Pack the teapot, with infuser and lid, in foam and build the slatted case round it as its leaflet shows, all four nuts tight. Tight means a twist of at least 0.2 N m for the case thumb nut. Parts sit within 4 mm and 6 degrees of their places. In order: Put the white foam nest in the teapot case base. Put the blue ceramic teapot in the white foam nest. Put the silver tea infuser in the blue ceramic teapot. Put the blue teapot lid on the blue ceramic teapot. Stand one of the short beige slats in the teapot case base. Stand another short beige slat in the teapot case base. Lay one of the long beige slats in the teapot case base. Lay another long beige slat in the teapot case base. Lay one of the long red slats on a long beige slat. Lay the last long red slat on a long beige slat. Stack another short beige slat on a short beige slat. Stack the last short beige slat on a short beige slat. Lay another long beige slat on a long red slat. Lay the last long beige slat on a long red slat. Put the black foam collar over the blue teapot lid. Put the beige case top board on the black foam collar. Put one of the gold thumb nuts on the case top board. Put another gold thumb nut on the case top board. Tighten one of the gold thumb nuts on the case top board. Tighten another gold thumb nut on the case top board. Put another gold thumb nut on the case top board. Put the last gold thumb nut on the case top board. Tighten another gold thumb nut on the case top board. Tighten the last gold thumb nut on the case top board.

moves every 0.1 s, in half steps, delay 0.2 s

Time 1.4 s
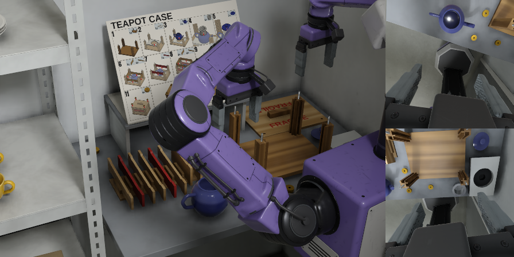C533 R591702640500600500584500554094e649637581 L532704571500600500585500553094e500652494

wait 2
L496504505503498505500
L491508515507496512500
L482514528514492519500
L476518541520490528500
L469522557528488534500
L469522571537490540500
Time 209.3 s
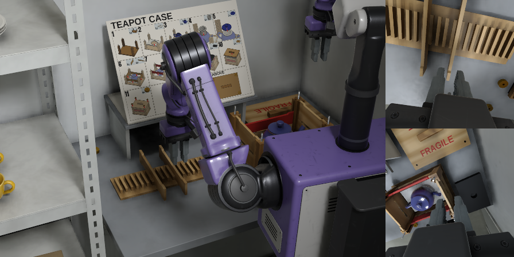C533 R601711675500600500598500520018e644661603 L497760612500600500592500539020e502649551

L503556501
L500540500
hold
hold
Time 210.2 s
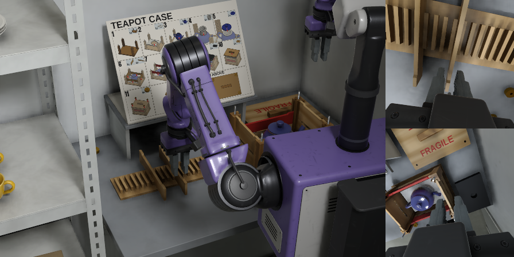C533 R601711675500600500598500520018e644661603 L497770612500600500592500539020e502653556

L504534500
L503534501
L502526499
L500518500
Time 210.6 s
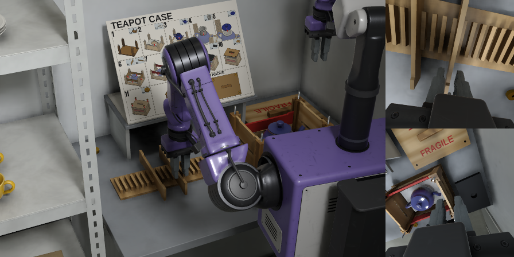C533 R601711675500600500598500520018e644661603 L498773612500600500592500539020e502655558

hold
L500504500
hold
L502500499500502500480
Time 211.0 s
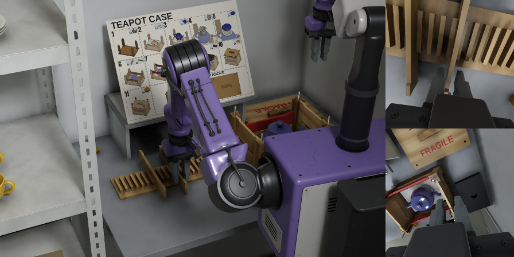C533 R601711675500600500598500520018e644661603 L498776612500600500592500539020e502656559

hold
hold
L500500500
hold
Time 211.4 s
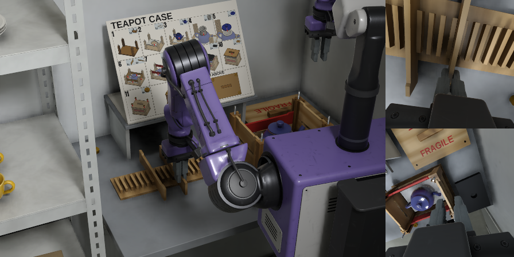C533 R601711675500600500598500520018e644661603 L498776612500600500592500539006e502656559

hold
L500466500
L504432495
L516398476
L532382454500504500500
L548376437500514500500
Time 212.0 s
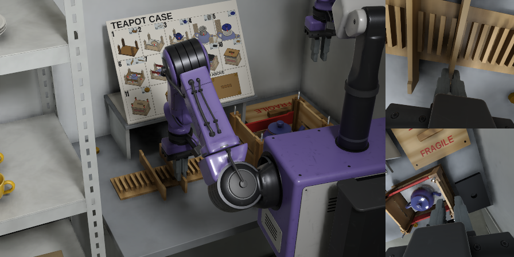C533 R601711675500600500598500520018e644661603 L498771612500600500592500539006e503652555

L557376433500526500500e518426390
L563390435498540501500
L564408441497548499500
L568422455497552499500
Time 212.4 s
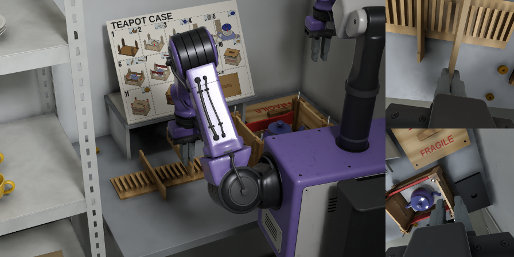C533 R601711675500600500598500520018e644661603 L505752603500600501595500531006e507640539

L570430473497554499500
L573432497500554500500
L574434517500556500500
L578436531500556500500
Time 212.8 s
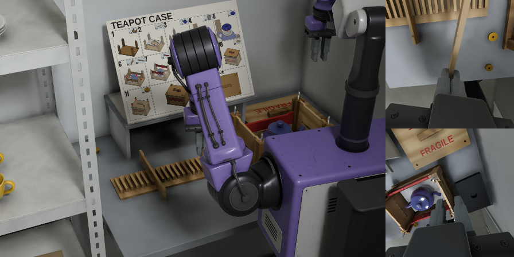C533 R601711674500600500598500520018e644661603 L515739597500600500600500505006e507635528

L578440538499556498500
L580446542499554498500
L582452545499554498500
L584460544500554500500
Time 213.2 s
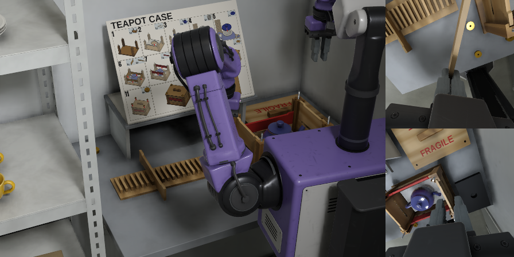C533 R601711675500600500598500520018e644661603 L527730601500600500597500475006e508636530

L585466546500554500500
L586472548502554499500
L587478549502554499500
L586486550502554499500e522526562
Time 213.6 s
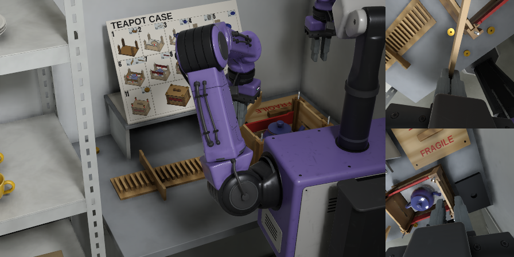C533 R601711675500600500598500520018e644661603 L540723608499600499586500448006e512637537

L585492549500554500500
L582500548500554500500
L580510545501554497500
L575540541501550497500
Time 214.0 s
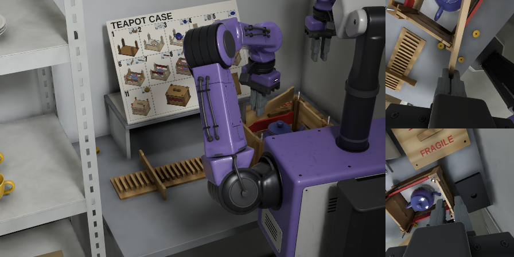C533 R601711675500600500598500520018e644661603 L553721616499600499567500426006e516641547

L563570534502544499500
L543590523502530499500
L524590511
L508564502502508499500
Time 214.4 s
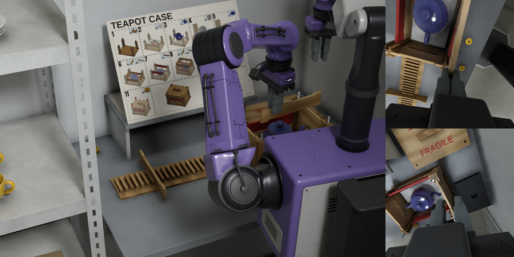C533 R601711675500600500598500520018e644661603 L565727622500600499545500411006e521648556

hold
hold
L499504498
hold
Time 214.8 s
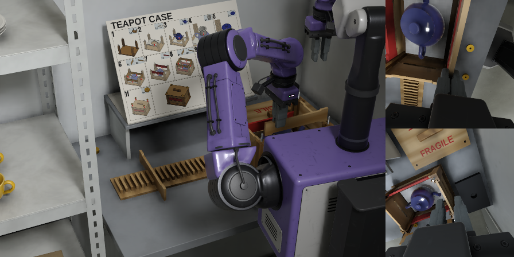C533 R601711675500600500598500520018e644661603 L567737623500600500540500408006e522650559

hold
hold
L502504499501498497500
L504508500503498493500
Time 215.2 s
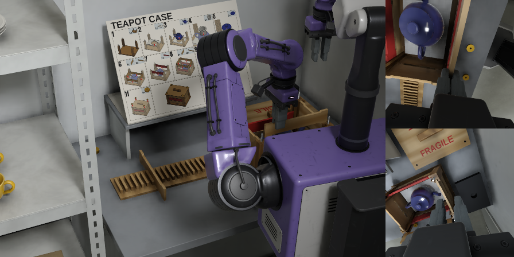C533 R601711675500600500598500520018e644661603 L567737623500600500540500408006e522650559

L504512500
L503516501503500493500
L502516499
L499514498
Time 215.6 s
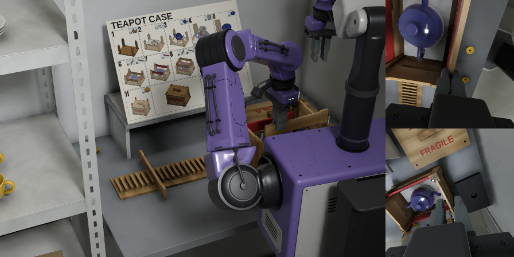C533 R601711675500600500598500520018e644661603 L567739623503600501541500409006e521651559

L498508497501500497500
L496506498
L496506498498500501500
L497508499498500504500
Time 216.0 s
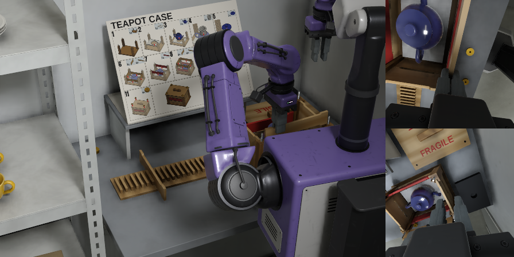C533 R601711675500600500598500520018e644661603 L567741622504600502541500409006e520651559

L500510500497500507500
L500512500498500508500
L500510500
L500506500
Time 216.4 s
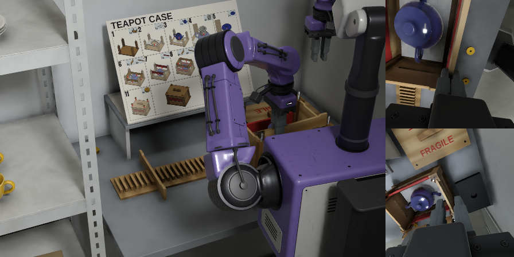C533 R601711675500600500598500520018e644661603 L567742622502600500541500409006e521652560

L500502500
hold
hold
hold
L502524499
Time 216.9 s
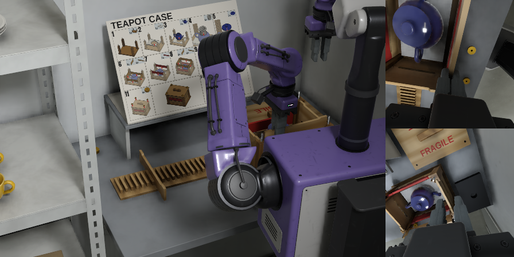C533 R601711675500600500598500520018e644661603 L567743622500600500541500409006e522652561

L502544499
L502554499498500501500
L500544500
L502528499
hold
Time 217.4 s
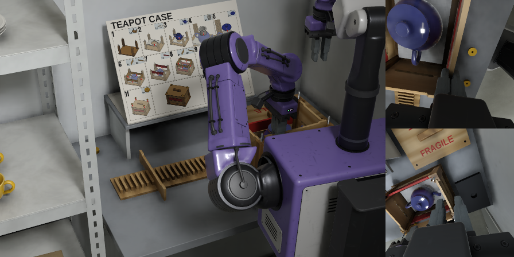C533 R601711675500600500598500520018e644661603 L567749622500600500541500409006e524654563

hold
hold
hold
L500504500500500500515
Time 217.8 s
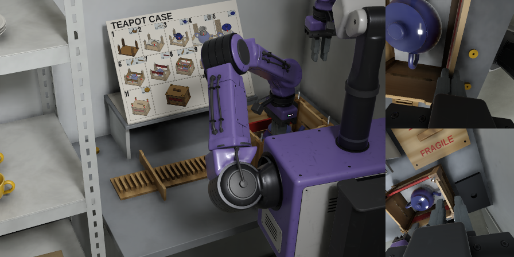C533 R601711674500600500598500520018e644661603 L567751622500600500541500409006e524655564

L500504500500500500512
hold
hold
L499494498
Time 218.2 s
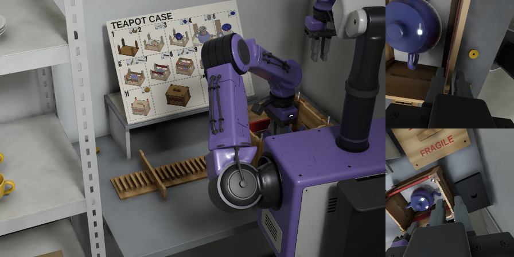C533 R601711675500600500598500520018e644661603 L567751622500600500541500409018e524655564

L497468499500498500500e487490491
L490438499500494500500
L472410496500484500500
L451400490500474500505
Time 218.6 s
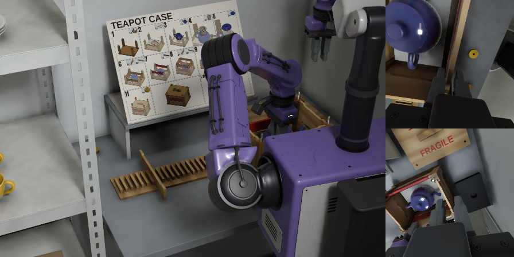C533 R601711675500600500598500520018e644661603 L567749622499600500541500409018e523654563

L431414484500464500500
L416436482500456500500
L406466481498452501497
L401490482497450499500
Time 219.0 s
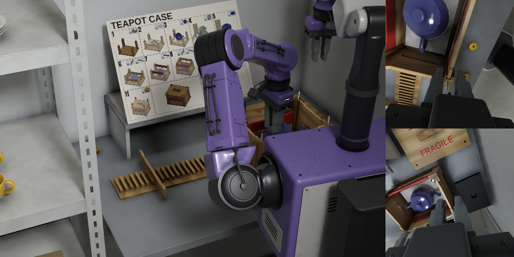C533 R601711675500600500598500520018e644661603 L560735621500600500553501415023e518647554

L401510482497448499500
L401522482500448500500
L402532479500448500500
L401540477501450502500e467496478
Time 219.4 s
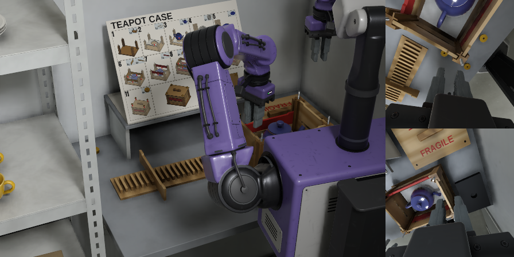C533 R601711675500600500598500520018e644661603 L545733618500600500574500433020e512643548

L402546476500450500500
L404548478500450500500
L405548479498450501500
L406548481498450501500
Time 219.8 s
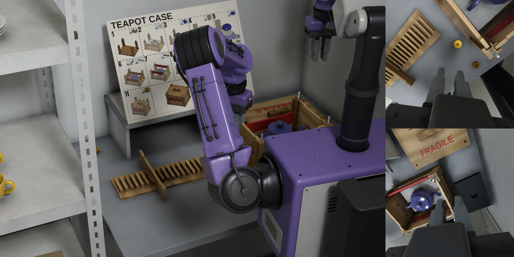C533 R601711675500600500598500520018e644661603 L530740615500600500589500455020e507643545

L406548481498450501500
L406548481501448502500
L406550481501448502500
L406550481501450502500
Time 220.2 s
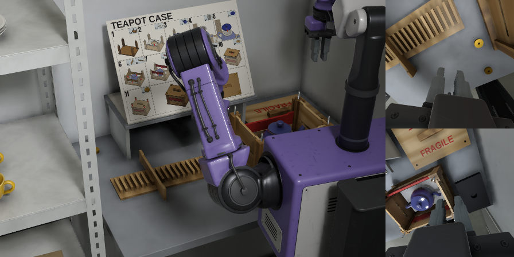C533 R601711675500600500598500520018e644661603 L515747612500600499598499481020e503644545

L406550481500450500500
L404552482500450500500
L404560482500450500500
L407568483501450502500
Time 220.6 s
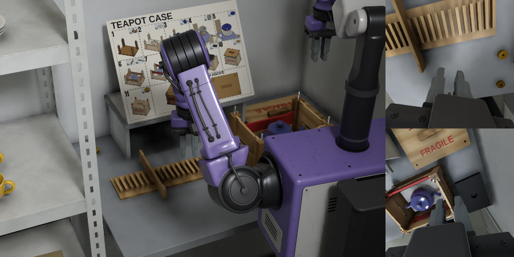C533 R601711675500600500598500520018e644661603 L500755609500600500600500508020e500646546

L419572484501458502500e468538525
L436568488501468502500
L460550492501480502500
hold
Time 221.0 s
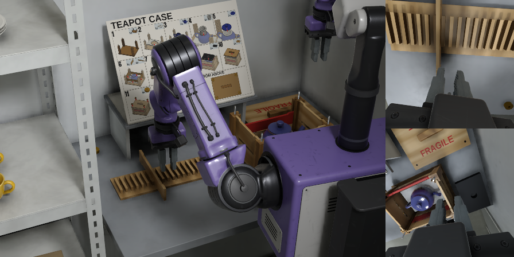C533 R601711675500600500598500520018e644661603 L486765607501600500594500533020e495651549

hold
hold
hold
hold
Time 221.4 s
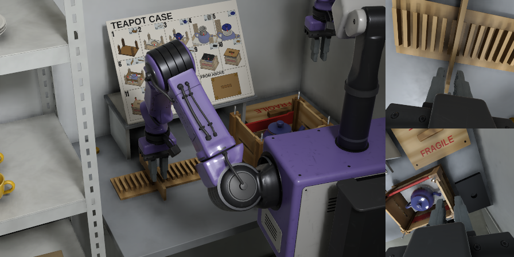C533 R601711675500600500598500520018e644661603 L482770606500600500592500539020e494653550

L502510499
L502520496499502498500
L502528496
L502530496
